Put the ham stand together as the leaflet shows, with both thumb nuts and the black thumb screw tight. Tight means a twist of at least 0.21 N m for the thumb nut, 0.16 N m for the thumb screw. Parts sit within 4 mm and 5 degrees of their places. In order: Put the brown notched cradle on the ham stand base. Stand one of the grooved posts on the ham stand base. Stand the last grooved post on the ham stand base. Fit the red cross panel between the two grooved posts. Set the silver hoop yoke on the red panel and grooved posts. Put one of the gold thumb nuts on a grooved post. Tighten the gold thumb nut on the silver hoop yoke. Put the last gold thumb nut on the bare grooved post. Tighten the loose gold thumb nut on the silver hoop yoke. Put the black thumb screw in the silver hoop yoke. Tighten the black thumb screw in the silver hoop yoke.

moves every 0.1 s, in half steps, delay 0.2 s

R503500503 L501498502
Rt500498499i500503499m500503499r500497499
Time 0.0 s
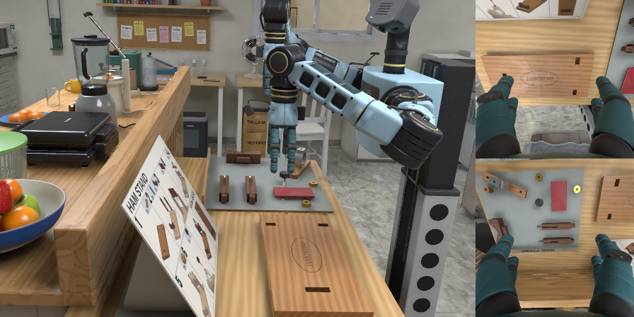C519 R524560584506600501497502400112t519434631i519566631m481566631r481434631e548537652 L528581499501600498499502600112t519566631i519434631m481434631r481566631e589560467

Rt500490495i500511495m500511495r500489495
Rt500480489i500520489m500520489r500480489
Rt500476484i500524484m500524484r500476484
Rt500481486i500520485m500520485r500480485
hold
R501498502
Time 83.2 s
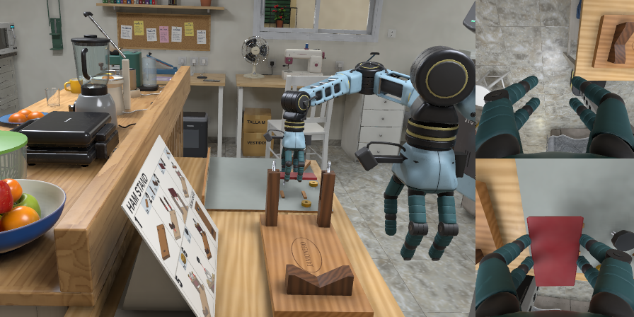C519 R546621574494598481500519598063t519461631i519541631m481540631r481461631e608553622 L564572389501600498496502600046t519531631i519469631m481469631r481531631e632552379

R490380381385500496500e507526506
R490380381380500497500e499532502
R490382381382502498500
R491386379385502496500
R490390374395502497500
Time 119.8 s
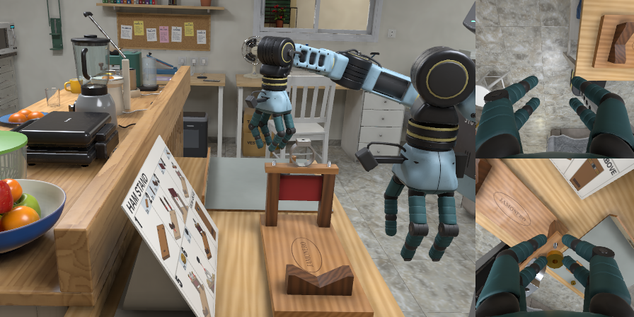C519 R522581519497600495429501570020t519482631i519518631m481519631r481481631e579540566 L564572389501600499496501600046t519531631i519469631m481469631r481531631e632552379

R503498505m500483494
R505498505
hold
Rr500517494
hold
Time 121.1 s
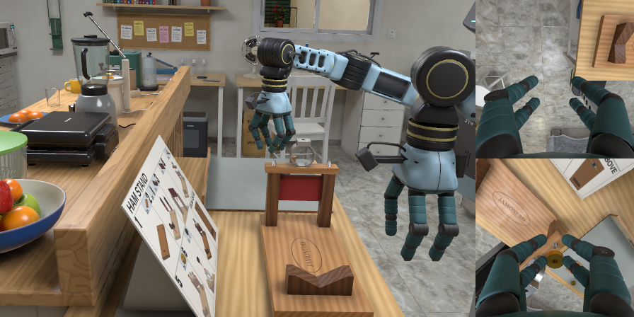C519 R522583519497600495429501571020t519482631i519518631m481519631r481481631e579540566 L564572389501600499496502600046t519531631i519469631m481469631r481531631e632552379

R502522501m500481492
R504518501
R503516503
R503514503m500481492r500520493
R503512503
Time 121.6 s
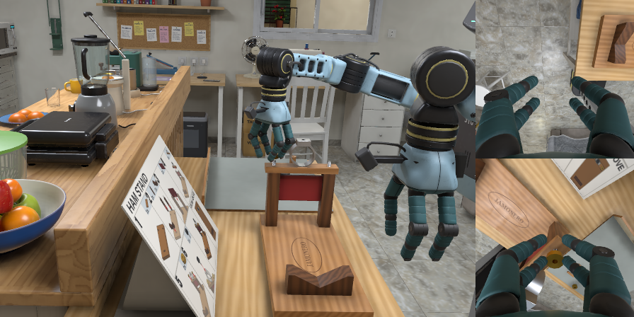C519 R522588519497600495429501571020t519482631i519518631m481519631r481481631e578543567 L564572389501600499496502600046t519531631i519469631m481469631r481531631e632552379

R503508503m500480492r500520492
R503506503502500501500
R503502503
Rr500521492
hold
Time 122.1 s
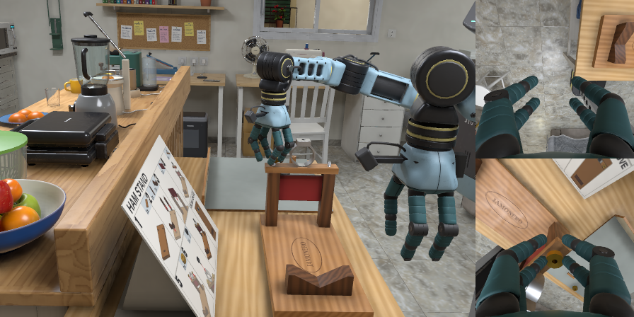C519 R522590519496600495429501571020t519482631i519518631m481519631r481481632e578544568 L564572389501600499496502600046t519531631i519469631m481469631r481531631e632552379

Rr500521491
hold
R503502503
R504506501r500522491
R504508501
Rm500479492
R501502504500528500500
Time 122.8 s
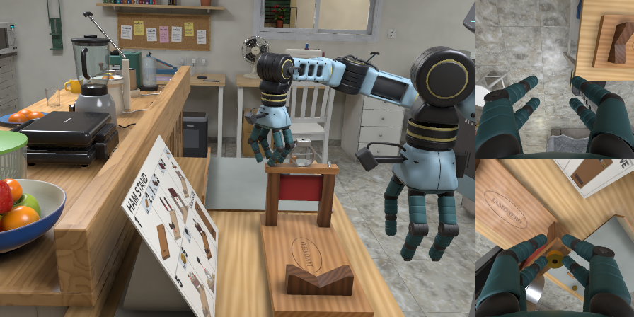C519 R522591519496600496429500571020t519482631i519518631m481519631r481481631e578544568 L564572389501600499496502600046t519531631i519469631m481469631r481531631e632552379

R495502509499570502500
R494502515499608502500m500479491r500522491
R493502519499632502500e502492501
R496502522499640502500m500478491e503490505
R500502521499644502500e504490509
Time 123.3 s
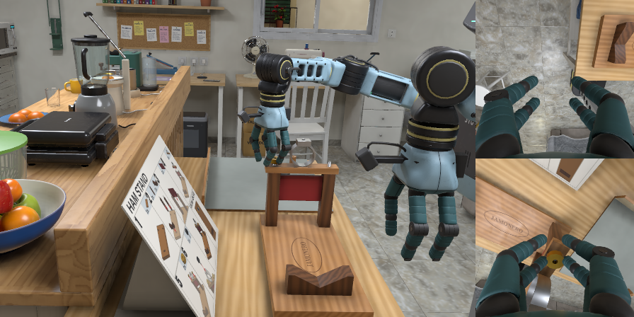C519 R523591520495600498459500591020t519482631i519518631m481519631r481481631e578544568 L564572389501600499496502600046t519531631i519469631m481469631r481531631e632552379

R507502521499646502500e504492516
R509502521500646500500e504492516
R510502517500618500500m500477491
R507502512500576500500
hold
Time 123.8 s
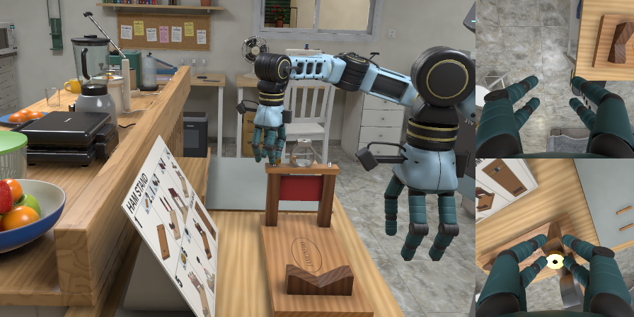C519 R525591521494600503552500585020t519482631i519518631m481519631r481481631e579542570 L564572389501600499496502600046t519531631i519469631m481469631r481531631e632552379

Rm500477490r500523490
hold
hold
Rt500499500i500502500r500522491
Rt500491500i500509500m500486493r500513493
